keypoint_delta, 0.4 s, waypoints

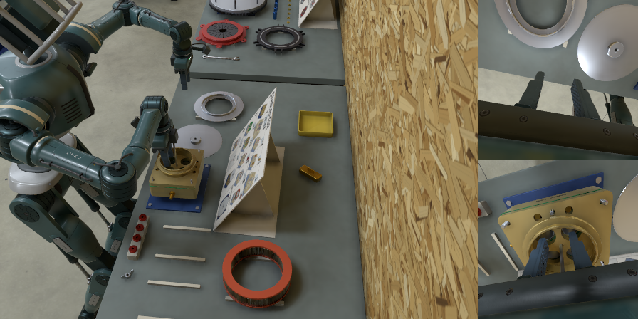R -241 1070 1147, 8 100 -1, 11 0 99, 33. L -212 1037 1526, 0 100 0, -11 0 -99, 43. Base. Camera 2019, -1 68 73, 100 1 0

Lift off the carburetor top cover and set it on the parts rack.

R500527500 B500500500
